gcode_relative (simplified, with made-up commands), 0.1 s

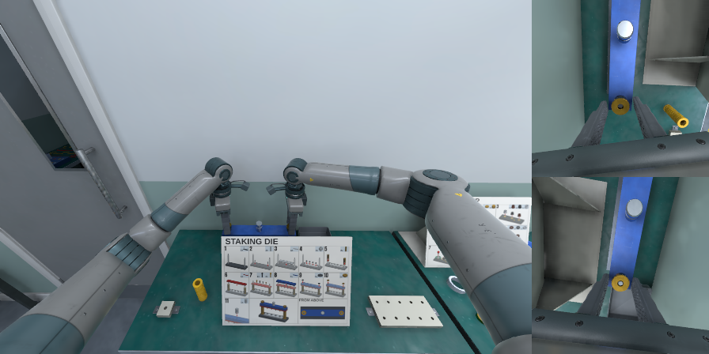R 653 -105 979, 0 0 -100, 100 0 0, 46. L 658 150 980, -1 1 -100, -98 -18 0, 52. Base. Camera 147 -1 1549, 84 -1 -55, -1 -100 0

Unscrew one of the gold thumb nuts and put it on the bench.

T2 G91 G1 X0.0 Y0.0 Z0.0 A0.0 B0.1 C-1.7 S51.5
